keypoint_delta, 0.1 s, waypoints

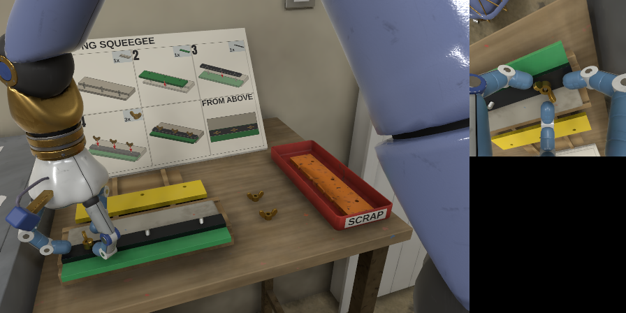R -213 329 371, 0 100 0, -82 0 58, 39, tips 0 -28 133, 24 14 133, -24 14 133. Base. Camera 381, -1 46 89, 100 2 0

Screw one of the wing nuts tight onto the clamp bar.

R500501500515499541485499459t500499500i500500500m499500499 B500500500
